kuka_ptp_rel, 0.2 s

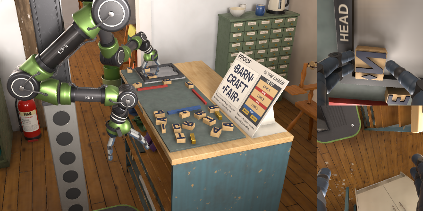R joints 10 -58 142 -1 -107 -3, 108 -225 96, 27 -3 -96, 96 -11 27, 126, tips 0 -75 146, 12 74 147, -12 74 147. L joints 52 16 78 32 -70 124, 446 607 49, 0 0 -100, 100 1 0, 51, tips 0 34 145, 12 -34 146, -12 -34 146. Torso joints 755. Base. Camera -111 -1318 876, 27 84 -47, 95 -30 -1

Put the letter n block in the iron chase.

L: GRIP(54.2)
